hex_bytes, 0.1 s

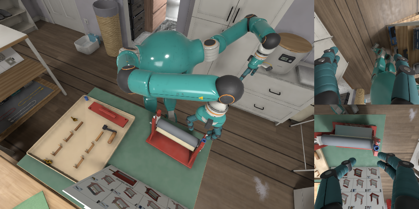R 187 503 246, 0 100 0, 92 0 -39, 50, tips 0 -34 146, 12 34 147, -12 33 147. L 552 600 650, 0 100 0, -77 0 -64, 126, tips 0 75 145, 12 -74 147, -12 -74 147. Base. Camera 782, 4 81 58, 100 -5 0

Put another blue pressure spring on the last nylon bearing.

7F68057FE80080080099A800800800800800800800800800800800800800800800000800800800800800800800800800800800787
